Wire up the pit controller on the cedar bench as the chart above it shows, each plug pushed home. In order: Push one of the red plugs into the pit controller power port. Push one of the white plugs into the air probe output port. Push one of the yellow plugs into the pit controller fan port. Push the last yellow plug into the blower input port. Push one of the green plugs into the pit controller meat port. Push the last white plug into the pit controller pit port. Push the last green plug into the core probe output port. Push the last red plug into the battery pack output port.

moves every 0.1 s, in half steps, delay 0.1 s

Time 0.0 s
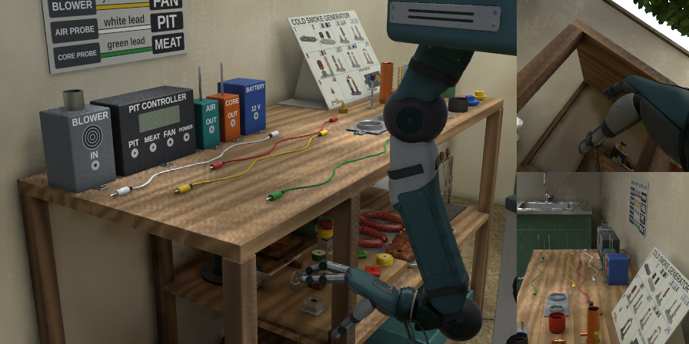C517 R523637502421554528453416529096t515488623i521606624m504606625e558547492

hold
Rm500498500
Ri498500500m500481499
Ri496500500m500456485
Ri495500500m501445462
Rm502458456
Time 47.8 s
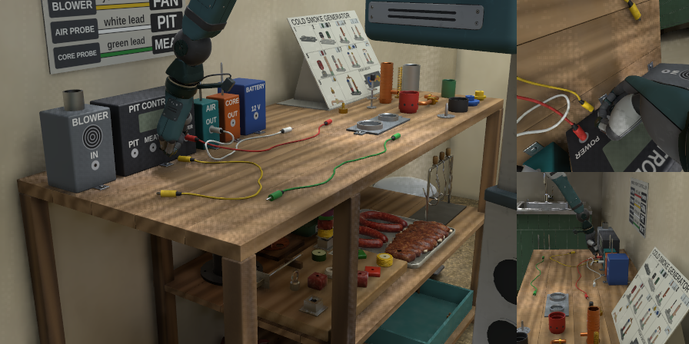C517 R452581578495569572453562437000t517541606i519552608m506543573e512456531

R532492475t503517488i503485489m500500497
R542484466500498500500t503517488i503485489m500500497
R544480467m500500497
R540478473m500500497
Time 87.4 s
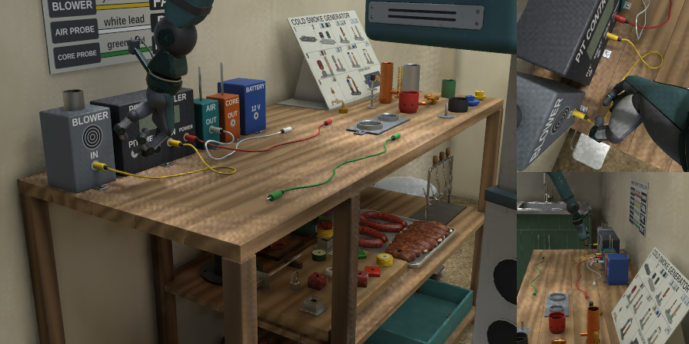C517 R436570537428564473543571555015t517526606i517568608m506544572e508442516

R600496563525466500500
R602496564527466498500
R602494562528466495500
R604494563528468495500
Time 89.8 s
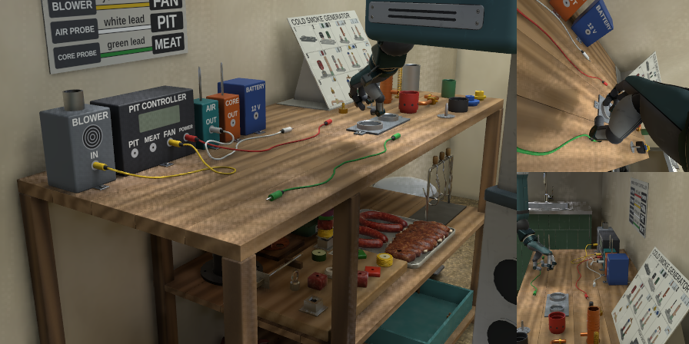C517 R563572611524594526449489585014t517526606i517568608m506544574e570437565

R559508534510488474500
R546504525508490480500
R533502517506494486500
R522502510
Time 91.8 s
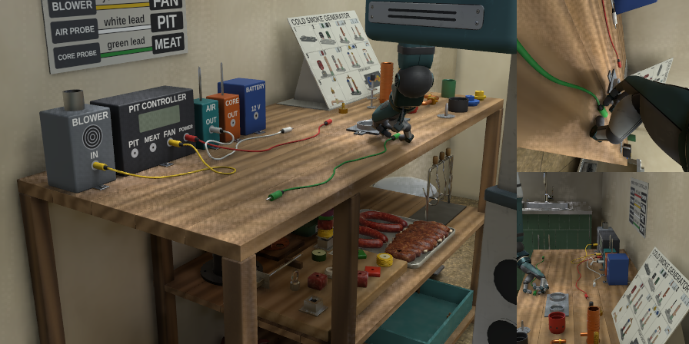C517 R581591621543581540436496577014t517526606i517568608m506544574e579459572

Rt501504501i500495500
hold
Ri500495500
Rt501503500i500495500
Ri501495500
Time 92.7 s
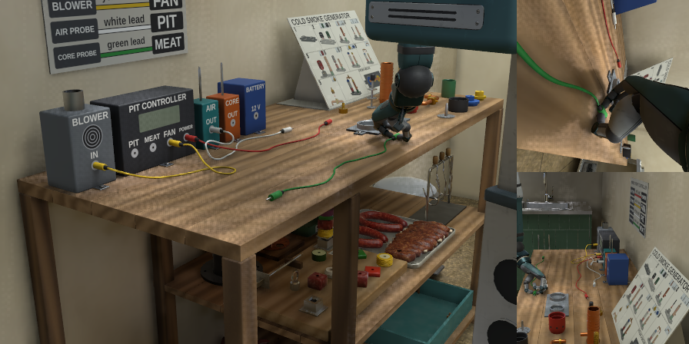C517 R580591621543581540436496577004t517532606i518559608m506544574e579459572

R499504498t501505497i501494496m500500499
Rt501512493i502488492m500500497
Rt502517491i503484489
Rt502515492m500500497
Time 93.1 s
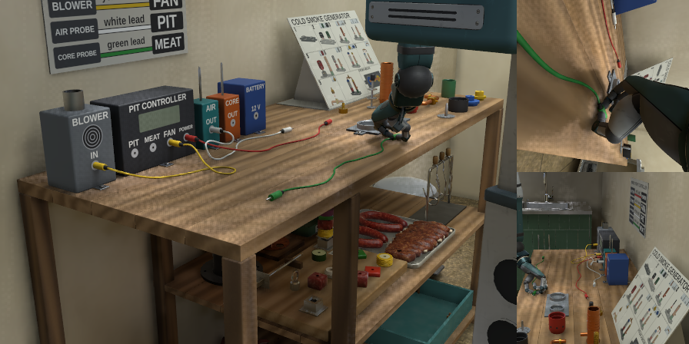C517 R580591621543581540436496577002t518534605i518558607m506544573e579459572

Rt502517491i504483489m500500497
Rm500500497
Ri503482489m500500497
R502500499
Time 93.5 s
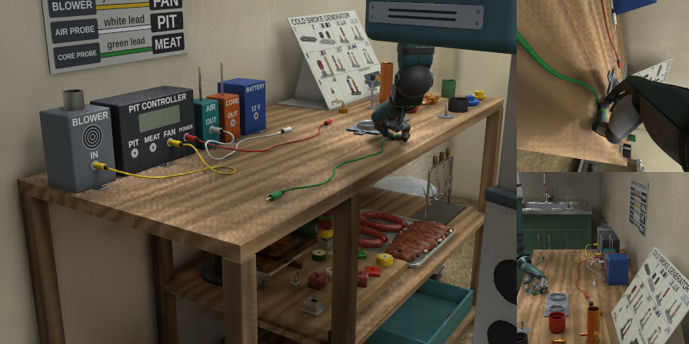C517 R580591621543581540436496577001t518534605i519558608m506544570e579459572

R502490499m500500497
R499478498
R487458494499496498500t502515491i503484489m500500497
R472448486497490497500t501511494i502488492m500500497
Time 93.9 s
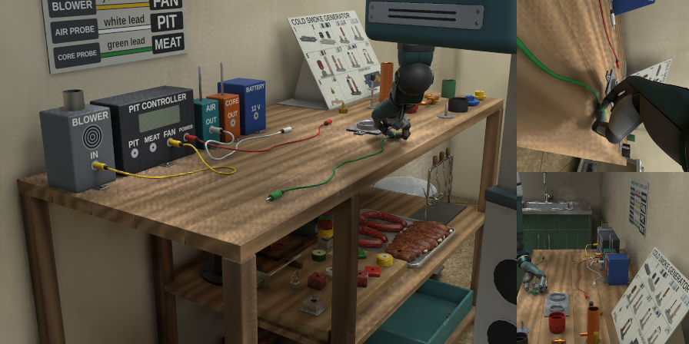C517 R580589621543581540436496577001t518534606i519557608m506544566e579457571

R446454469495480491500t500507497i501491495
R421470456492472488500t500508496i502490494m500501498
R406480448491466486500t500507497i502491495
R401482446491464486500t500509495i502490493
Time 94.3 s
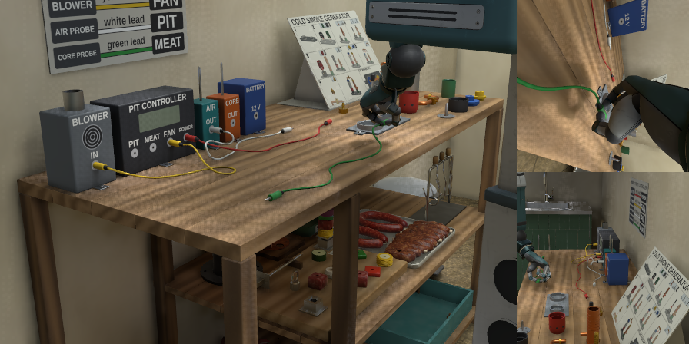C517 R570580615542580543427502568001t518534606i518557608m506544563e572447568

R400484444491462486500t501511494i503488492
R398486444491460486500t501513493i503486491
R398488442493460485500t501514492i503485490
R398488442493460485500t502516491i504483488
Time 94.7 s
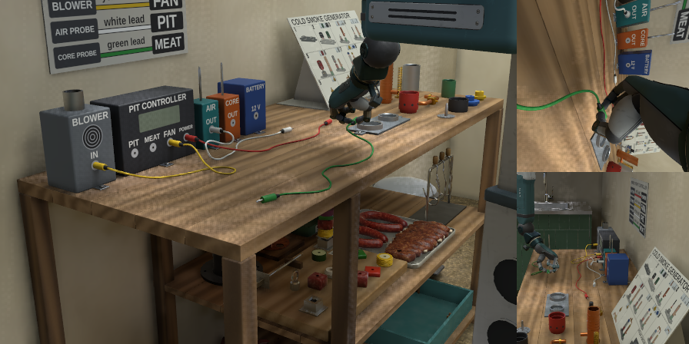C517 R550576605538578549412514546002t518534606i518557608m506545562e558441563

R400490442495458485500t502517490
R402492443495458485500t502518490i504481487
R400494442495458485500i504481487
R400496442495458485500
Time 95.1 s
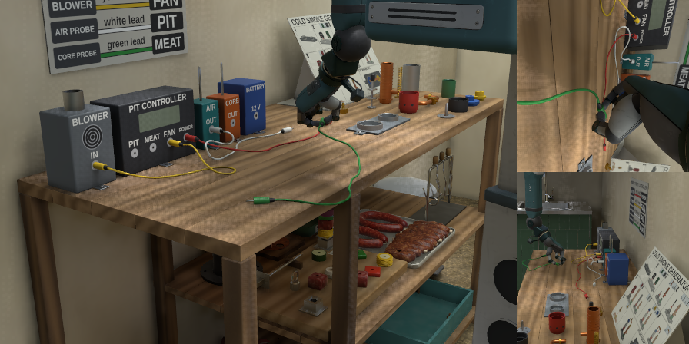C517 R530574593531576557405526518002t518534606i518557608m506545562e544437555

R399500440496458487500
R398502438498458486500
R396502439498460486500
R396500439498460486500
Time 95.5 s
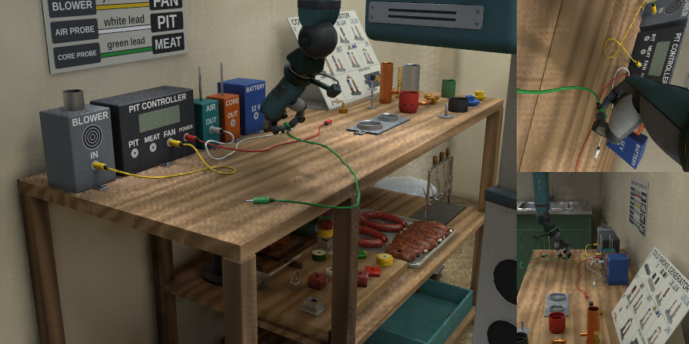C517 R509574582522574563408537489002t518534606i518557609m506545562e532435545

R399502440498460486500
R401502439500460485500
R401504441500460485500
R401504441500462487500
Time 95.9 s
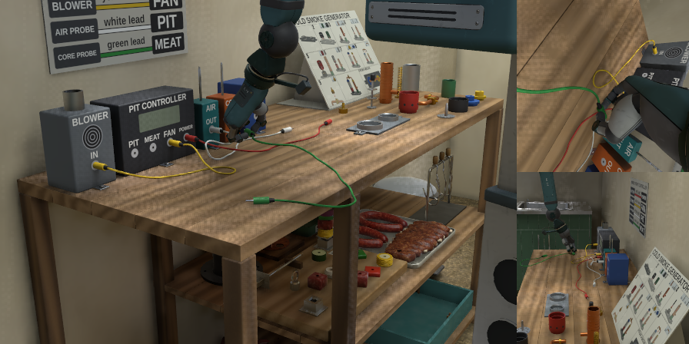C517 R488574571511573567419546463002t518534606i518557609m506545562e522435535

R401504441500464487500
R401506448500464487500
R406514467502468487500
R415520489500474487500
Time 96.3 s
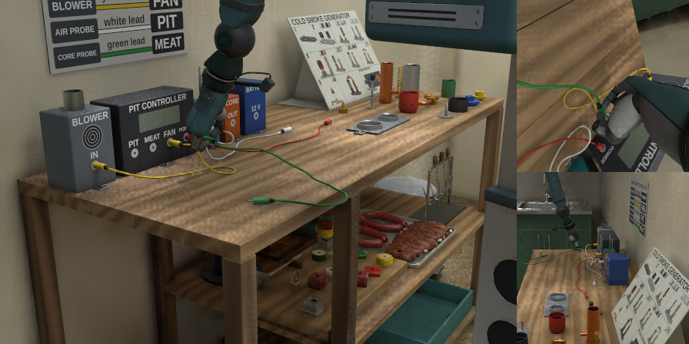C517 R468575560499572569437553444002t518534606i518557609m506545562e514439525

R431522507501482489500
R447522517500490494500
R465516515501494496500
R480510511501496497500
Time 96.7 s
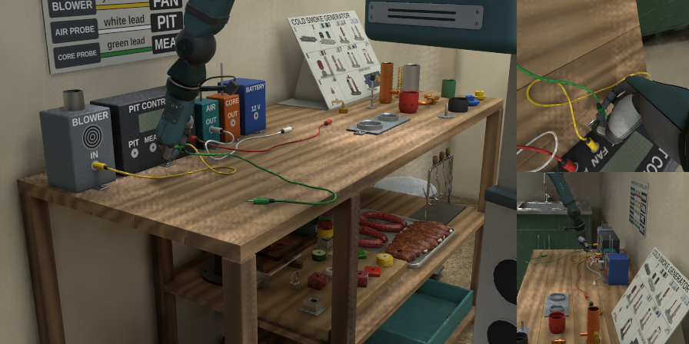C517 R453580561496572569450558436002t518534606i518557609m506545562e509449524

R491504505t501517491i504482488
R497502503500500500500t500512494i503486491
Rt499508496i502490493
Rt500508496
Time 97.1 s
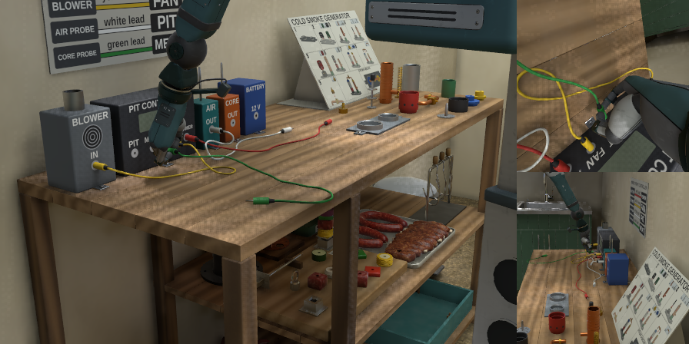C517 R450581563495572569452559435002t517534607i518557609m506545562e508453524

hold
hold
R495498504503498501500
R488498510505494503500
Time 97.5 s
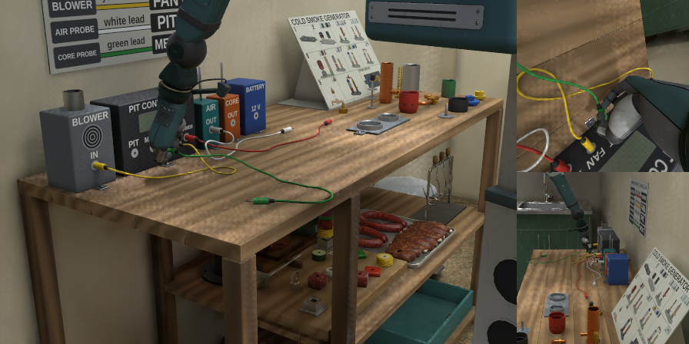C517 R450581563495572569452559435002t517534606i518557609m506545562e508453524

R483498514506494504500
R483498512506494504500
R488500508504496505500
R494500506503496503500
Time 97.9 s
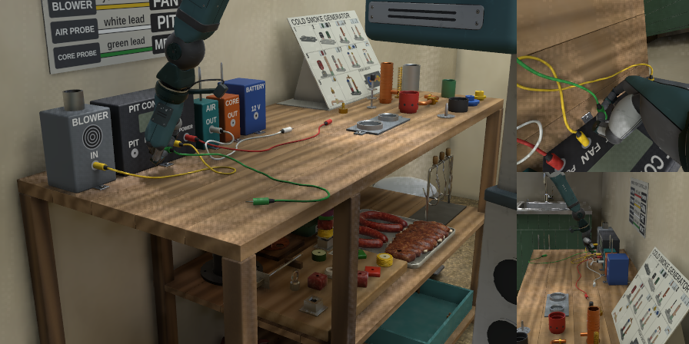C517 R447581565491570571453560435002t517534606i518557609m506545562e508454524

hold
hold
hold
hold
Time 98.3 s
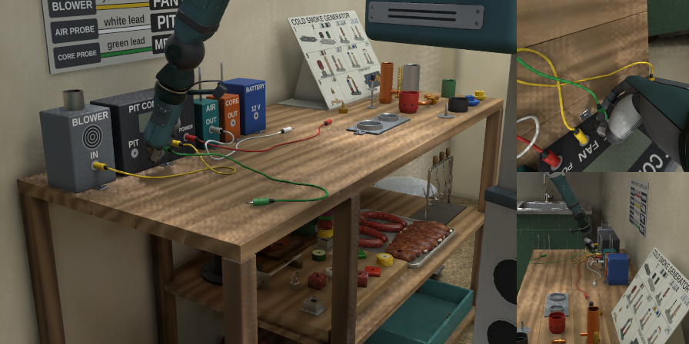C517 R446581566489568572453560436002t517534606i518557609m506545562e508454525

hold
R500502500498502501500
R499502503498504501500
R499502503499504503500
R497500503
R497500503
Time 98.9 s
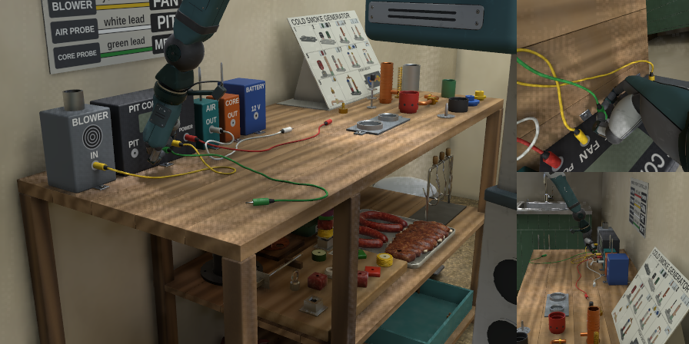C517 R446581566490569572451559436002t517534606i518557609m506545562e508455525

R495498504
R495500504
R495500504
R497500503
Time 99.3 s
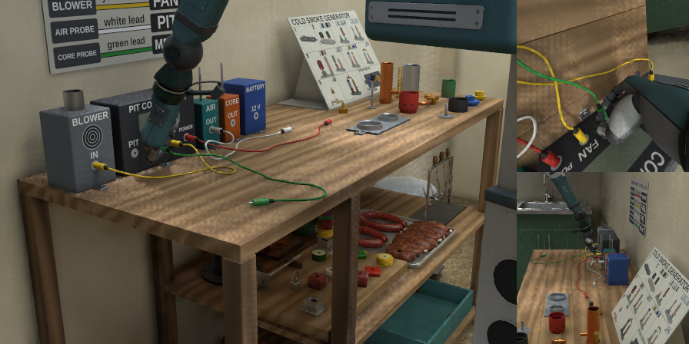C517 R445581567490569572451559436002t517534606i518557609m506545562e508456525

R499498503500500500500
hold
R498500501
hold
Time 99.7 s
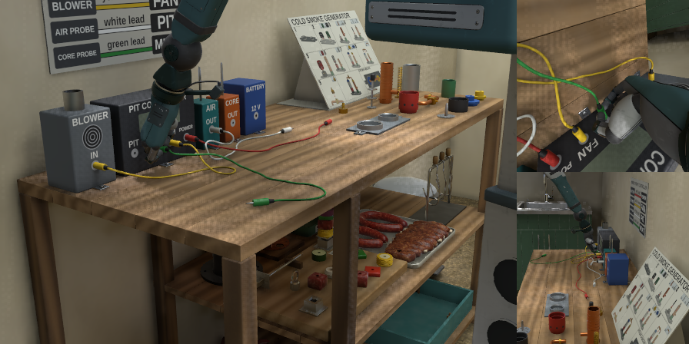C517 R444581567490569572451559436002t517534606i518557608m506545562e508456525

hold
R500500500t500508497i502490494
hold
hold
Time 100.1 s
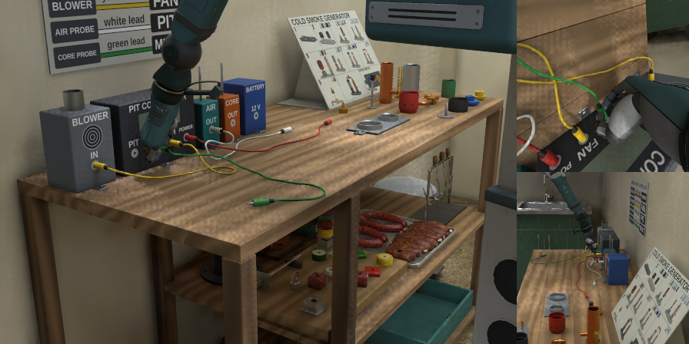C517 R444581567490569572451559436002t517534606i518556608m506545562e508456525

R499500503
R497498503
R494498506t500509496i502489493
R490498509t500511495i502488492
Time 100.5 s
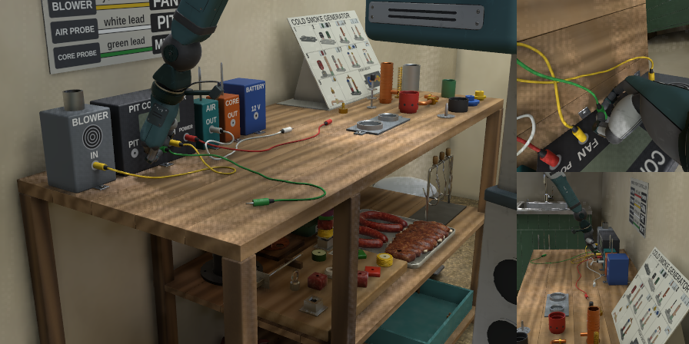C517 R444581567490569572451559436002t517534607i518556608m506545562e508456525

R490498509t501513494i503486491
R490496507t501515493i502485490
R490496507t501517491i500485489
R488494510t501518490i502482488
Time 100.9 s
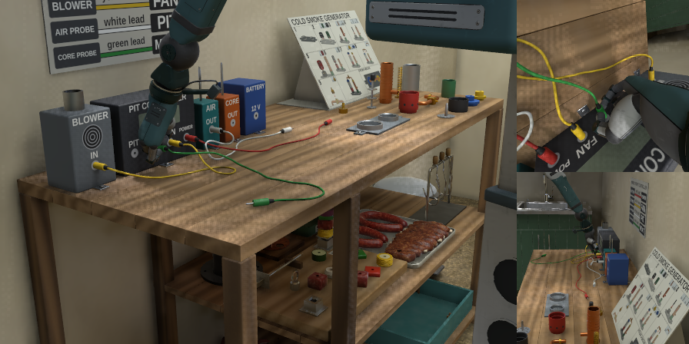C517 R443581568490569572451559436001t517534607i520556608m506545562e508457525

R489494512i503482487
R488496514
R487498512
R487498511
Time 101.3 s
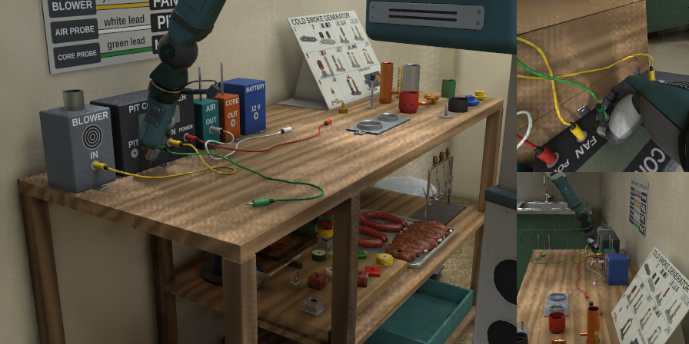C517 R443581569490569572451560436001t517534607i519556608m506545562e508458525

hold
R488496508
R488494508500500500500
hold
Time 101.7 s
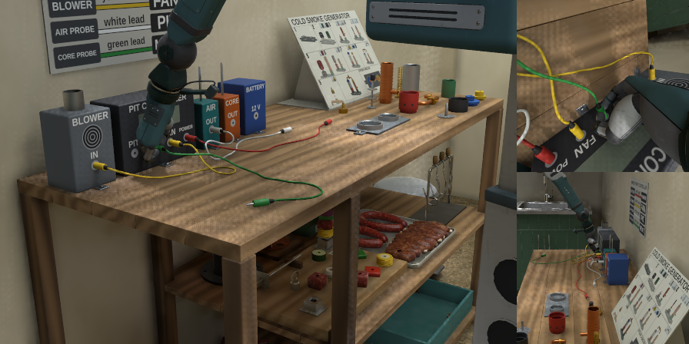C517 R442581569490569572451560436002t517534607i519556608m506545562e508458525

hold
R494498506t501514493i502487492
R497500503t500504498i500496498
R501502502t500499500i500501500
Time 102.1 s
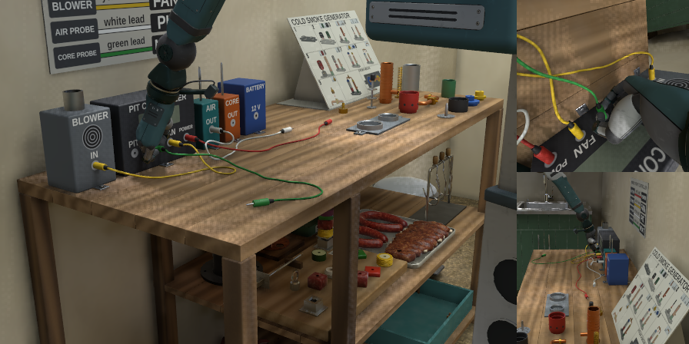C517 R442581569490569572451560436002t518534607i519556608m506545562e508458525

R503502501t500496500i500503500
R504494492t500494501i500506500m500500501
R507484481500498500500t499491501i498512500m500499505
R514464466500494500500t500495500i498509499m500499506
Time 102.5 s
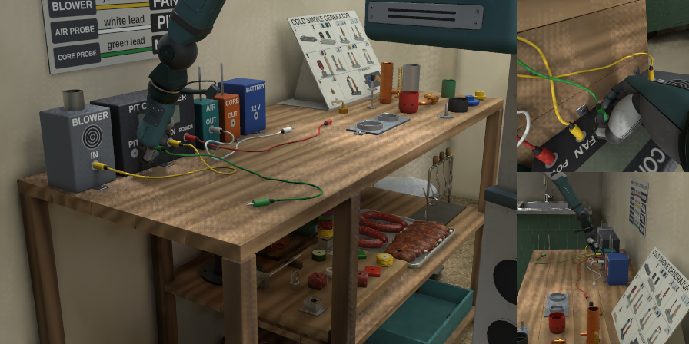C517 R442581568490569572451559436009t517529607i519561608m506545563e508457525

R526450456t500498499i499505500m500500506
R547444468499504503500t500501499m500500506
R565448494498516507500m500500505
R574466533495530512500i500499500m500499504
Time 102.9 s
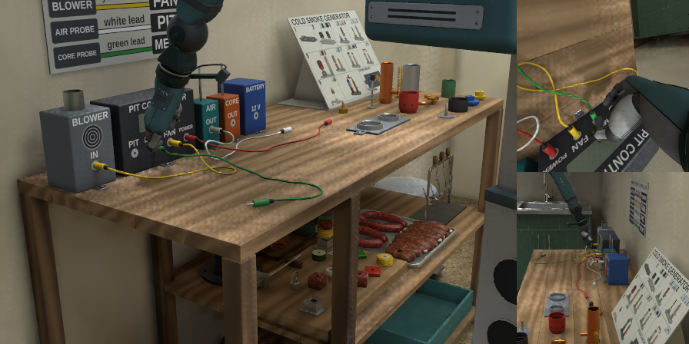C517 R449571561489569572450559436015t517526606i518568608m506544571e510444522

R574486562495542516500
R576498581493548519500
R578496586495548518500m500500501
R581494590495548518500
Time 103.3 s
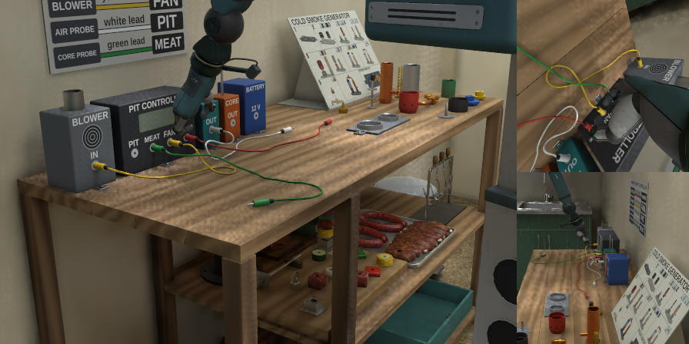C517 R465568573502571571427549453014t517526606i518567608m506543574e516437528

R580496592496548520500
R577500595496548520500
R573504596497548522500
R573506596498546521500
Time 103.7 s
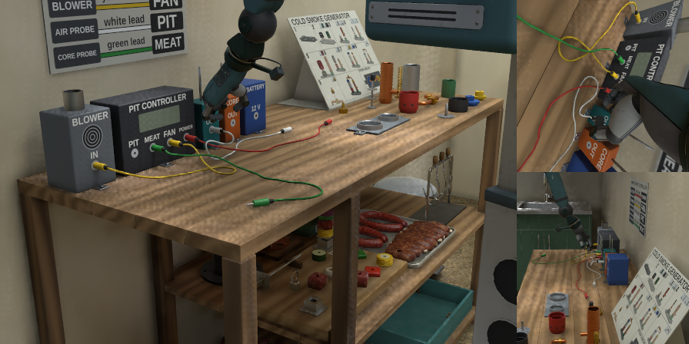C517 R481567591515574565409536480014t517526606i518567608m506543574e525436539

R573506596498546521500
R569506598499544523500
R568510600499544523500
R566512603501542523500
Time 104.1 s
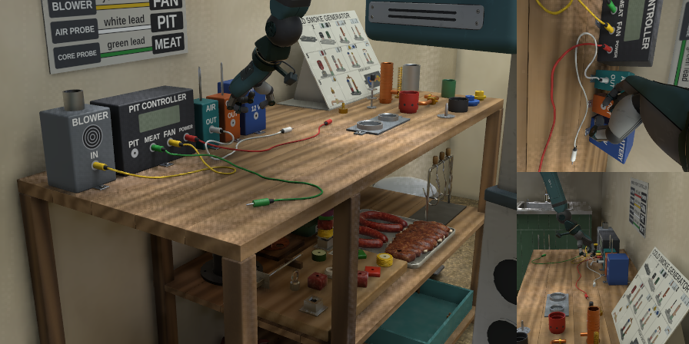C517 R496569611523578558403520511014t517526606i518567608m506543574e534439549

R563514599501540523500
R558514591501536523500
R553516580502532520500
R541514563503526516500
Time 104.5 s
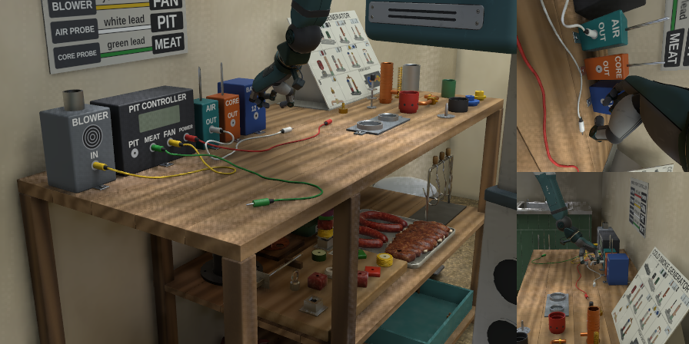C517 R508572630525582551408505538014t517526606i518567608m506543574e542446558

R532510548502518512500
R523506533502512508500
R515504520502508506500
R507500510
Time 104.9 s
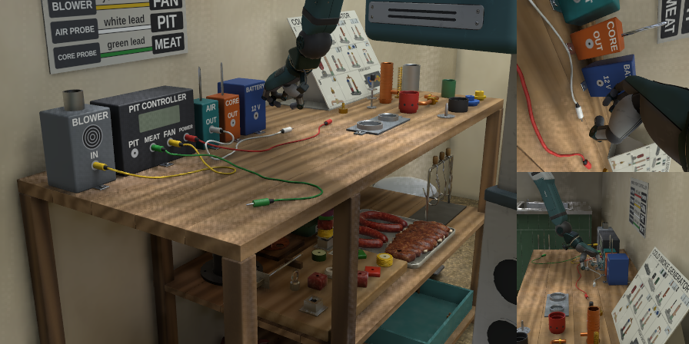C517 R514574639525584549413497549014t517526606i518567608m506543574e547452562

hold
hold
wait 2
R497512503498502501500
R496526508
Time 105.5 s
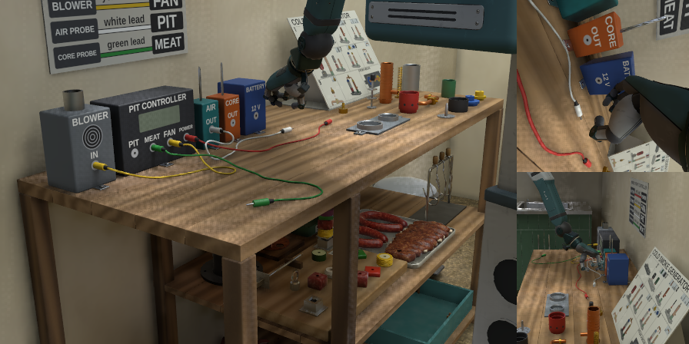C517 R515574640524584549413496550014t517526606i518567608m506543574e548453563

R496548514497504503500
R495560518497504503500
R495560512
R496550508498502501500
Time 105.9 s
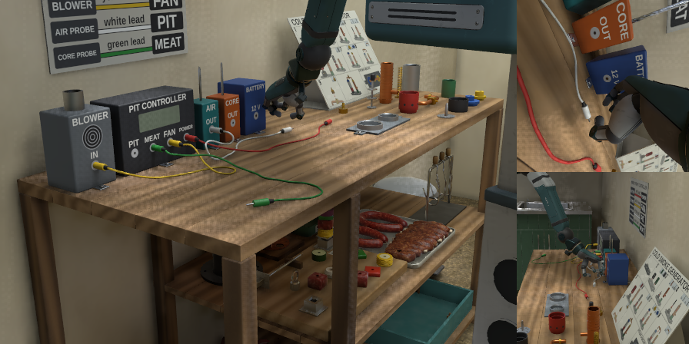C517 R514581642524585547415496552014t517526606i518567608m506543574e547462564

R497536503
R498524501
R499512498
hold
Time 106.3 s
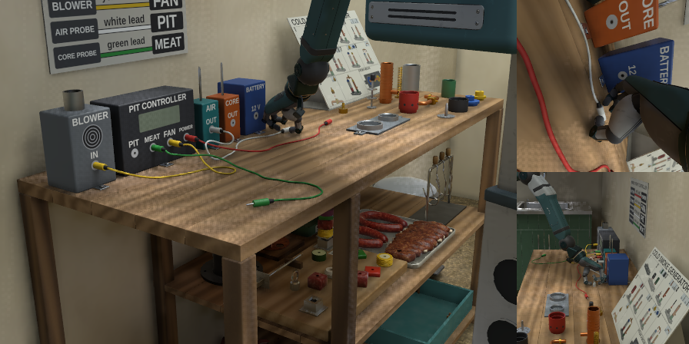C517 R514591643524586545415496553014t517526606i518567608m506543574e547471564

hold
Rt501505500i500495500
R500502500
Ri500495500
Ri501495500
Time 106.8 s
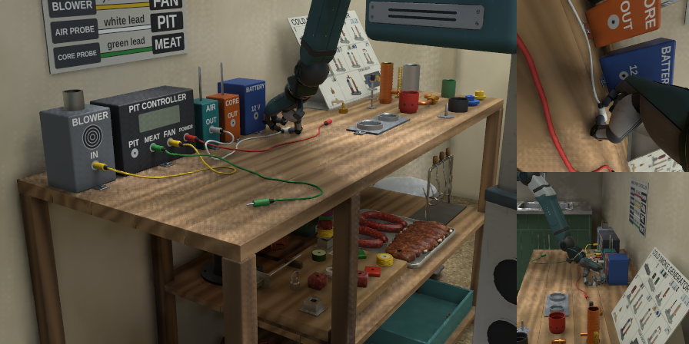C517 R513591643524586545415496553009t517529606i518564608m506543574e547471564

Ri501495500
Rt501502500i501495500
R500504500500500500500t500503500i500495500
Rt500503500i500495500
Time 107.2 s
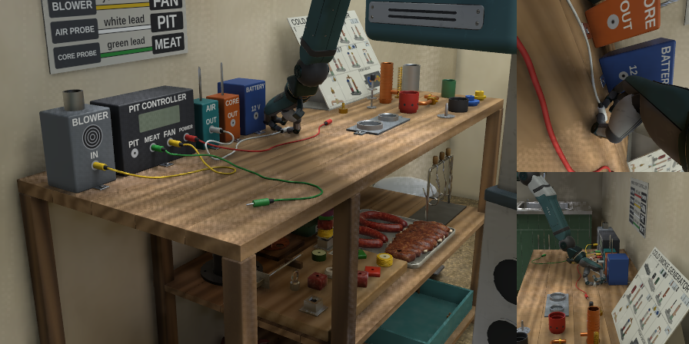C517 R513591643524586545415496553004t517532606i519559608m506543574e547471564

Rt500502499i500497499
Rt502509496i502492495m500500497
R503504497t502516491i503486490
Rt503516491i503485491m500500497
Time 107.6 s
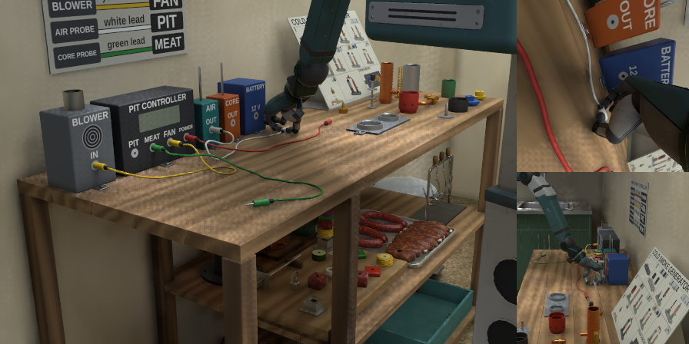C517 R513591643524586545415496553002t517533606i519557607m506543574e547471564

Rt503518490i503483490m500500497
Rm500500497
Rm500500497
Rm500500497
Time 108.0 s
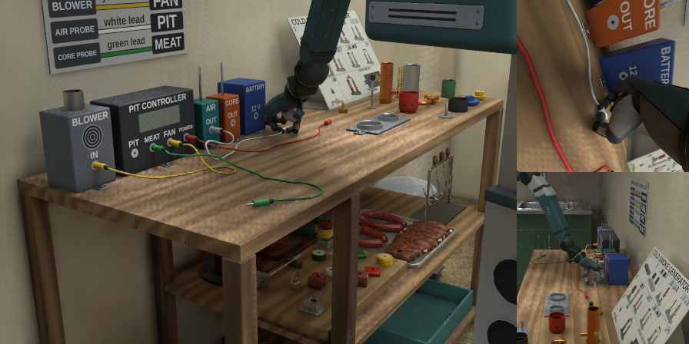C517 R513591643524586545415496553001t517534606i519557608m506543569e547471564

hold
Rm500500497
R502502499
R505492496
R510478493m500501498
